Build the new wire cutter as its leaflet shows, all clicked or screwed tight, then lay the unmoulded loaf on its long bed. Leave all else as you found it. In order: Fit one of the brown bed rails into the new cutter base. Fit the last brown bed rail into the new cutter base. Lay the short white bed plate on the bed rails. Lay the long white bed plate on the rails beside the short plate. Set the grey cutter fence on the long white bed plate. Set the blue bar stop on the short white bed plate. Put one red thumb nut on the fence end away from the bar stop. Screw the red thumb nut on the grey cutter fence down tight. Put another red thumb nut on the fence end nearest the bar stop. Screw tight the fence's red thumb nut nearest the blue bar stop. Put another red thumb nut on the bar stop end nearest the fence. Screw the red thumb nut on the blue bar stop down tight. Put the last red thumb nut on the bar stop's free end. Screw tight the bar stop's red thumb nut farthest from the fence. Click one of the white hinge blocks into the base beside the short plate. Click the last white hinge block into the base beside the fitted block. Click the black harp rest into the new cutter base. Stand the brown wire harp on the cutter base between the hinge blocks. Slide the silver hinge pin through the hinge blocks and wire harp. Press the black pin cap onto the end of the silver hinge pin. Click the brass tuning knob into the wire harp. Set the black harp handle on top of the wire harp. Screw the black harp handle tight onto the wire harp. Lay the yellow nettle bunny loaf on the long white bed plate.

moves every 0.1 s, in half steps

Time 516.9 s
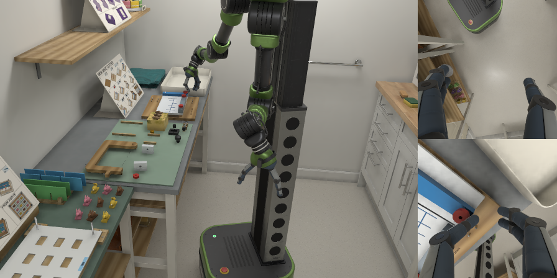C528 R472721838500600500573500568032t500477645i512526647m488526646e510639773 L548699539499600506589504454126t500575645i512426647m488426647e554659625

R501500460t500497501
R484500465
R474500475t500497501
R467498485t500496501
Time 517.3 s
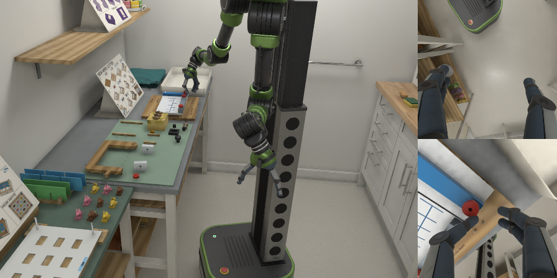C528 R470721833500600500573500568033t500476645i512526647m488526646e510643766 L548699539499600506589504454126t500575645i512426647m488426647e554659625

R465498498
R464496508t500495501
R467496508504502500500t500496500
R473496500507496499500
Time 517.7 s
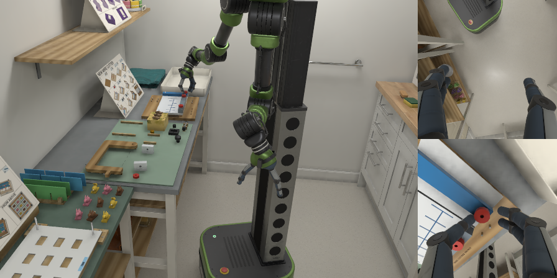C528 R464721833500600501573499568039t500470646i512526647m488526646e507642768 L548699539499600506589504454126t500575645i512426647m488426647e554659625

R485498494505472498500t500500499
R492500494503448499500t500502500
R498500495501452498500
R502498496500470500500t500502500
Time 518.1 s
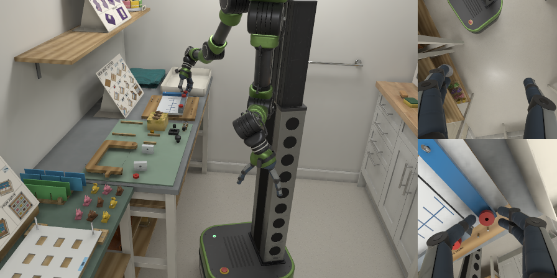C528 R462722833501600503555497583038t500472646i512526647m488526646e504639770 L548699539499600506589504454126t500575645i512426647m488426647e554659625

hold
hold
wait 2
Rt500505500i500494500m500496501
hold
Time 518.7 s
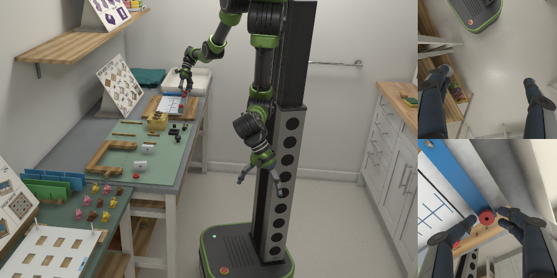C528 R463721833501600503553497585035t500473645i512525647m488526646e504639771 L548699539499600506589504454126t500575645i512426647m488426647e554659625

Rt500505500i500494500m500496500
Rt500505500i500494500m500494500
Rt500505500i500494500m500494500
Rt500499500i500494500m500495500
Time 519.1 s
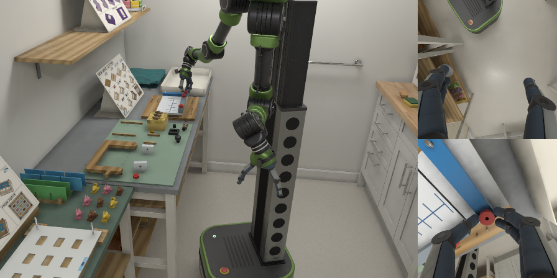C528 R463721833501600503553497585023t500478646i512518647m488520647e504639771 L548699539499600506589504454126t500575645i512426647m488426647e554659625

Rt500499500i500494500m500494500
Ri500499500m500494500
Ri500500499m500495500
Rm500497500
Rt500508498i500492498m500496498
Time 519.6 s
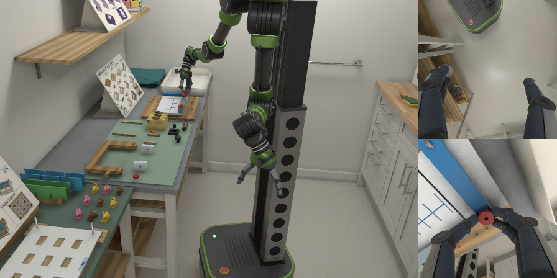C528 R463721833501600503553497585022t500477646i512516647m488514647e504639771 L548699539499600506589504454126t500575645i512426647m488426647e554659625

Rt500513495i500488496m500492496
R501500498502520501500t500513495i500487496m500491496
R501500498502552501500m500490496
R500498500502582501500
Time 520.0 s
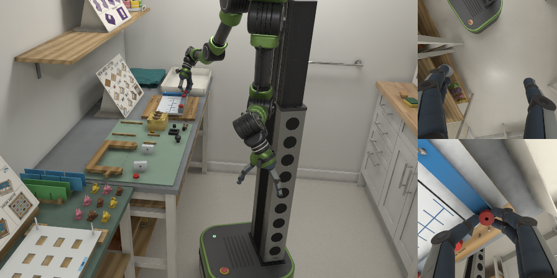C528 R463722833501600503566497575018t500479645i512515647m488513646e505640769 L548699539499600506589504454126t500575645i512426647m488426647e554659625

R500498500500598500500t500513495i500487495m500490496
R500498500499586502500t500515495i500486495m500489496
R500498500501554503500t500516494i500485494m500488495
hold
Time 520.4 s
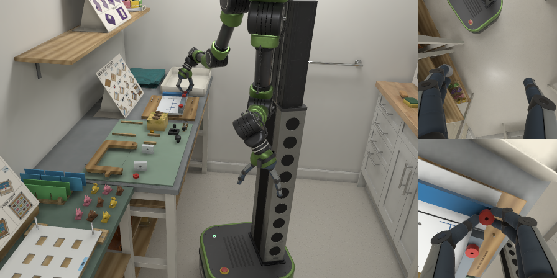C528 R463722833502600502591497540018t500479645i512515647m488513646e509646761 L548699539499600506589504454126t500575645i512426647m488426647e554659625

R500498500502508501500t500516494m500487495
hold
hold
R502498501500534500500
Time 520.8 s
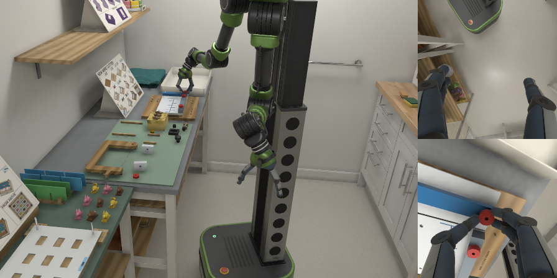C528 R463722833502600502593497538018t500479645i512515647m488513646e510647760 L548699539499600506589504454126t500575645i512426647m488426647e554659625

R502498501500568500500
R502498501500592500500
R502498501502596501500
R502498501502570501500
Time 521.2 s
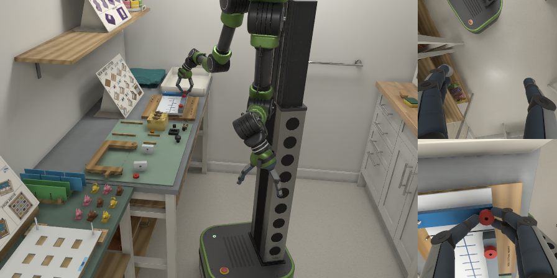C528 R463722832503600501599497489018t500479645i512514647m488513646e512651753 L548699539499600506589504454126t500575645i512426647m488426647e554659625

hold
R502498501502514501500
hold
hold
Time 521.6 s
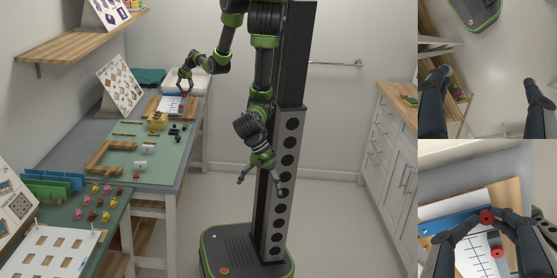C528 R463722832503600501598497479018t500479645i512514647m488513646e512652750 L548699539499600506589504454126t500575645i512426647m488426647e554659625

hold
R504498502500534500500
R504498502500568500500
R504498502500592500500
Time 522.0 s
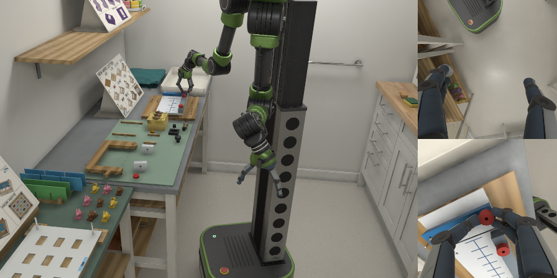C528 R463722832503600499590497457018t500479645i512514647m488513646e513653748 L548699539499600506589504454126t500575645i512426647m488426647e554659625

R504498502502596501500
R504498502502570501500
R504498502
hold
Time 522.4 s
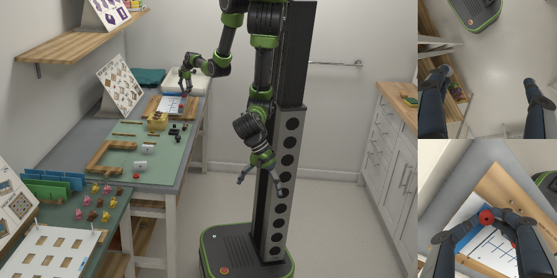C528 R462722832502600499569497427018t500479645i512514647m488513647e513655744 L548699539499600506589504454126t500575645i512426647m488426647e554659625

hold
R504498502501502498500
hold
hold
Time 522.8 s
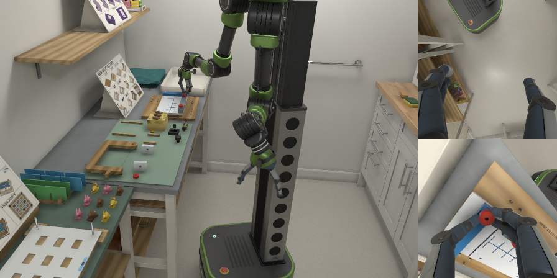C528 R462722832503600499568497426018t500479645i512514647m488513647e512655744 L548699539499600506589504454126t500575645i512426647m488426647e554659625

hold
Rt500508497i500492497m500493497
Rt500499500i500499500m500499500
Rt500498500i500501500m500501500
Rt500498500i500503500m500502500
Rt500497500i500504500m500503500
Rt500494500i500511499m500511499
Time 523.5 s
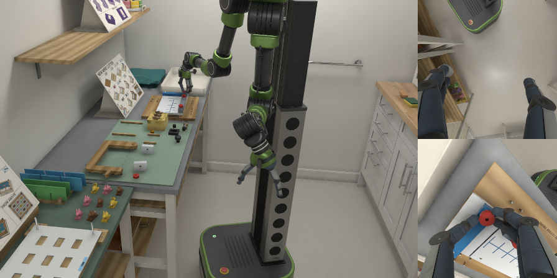C528 R463721833503600499568497426024t500476645i512517647m488517647e512655744 L548699539499600506589504454126t500575645i512426647m488426647e554659625

Ri500509499m500512499
Rt500498501i500506500m500509500
Rt500501500m500503500
Rt500502500
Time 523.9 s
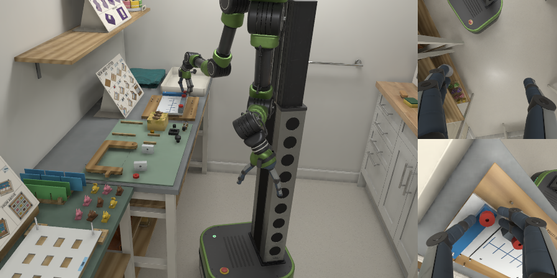C528 R463722833503600499568497426038t500472645i512526647m488527646e512654744 L548699539499600506589504454126t500575645i512426647m488426647e554659625

R504496497500478500500t500501500m500499500
R504494497500440500500
R503492499500404500500
R502494501500384500500
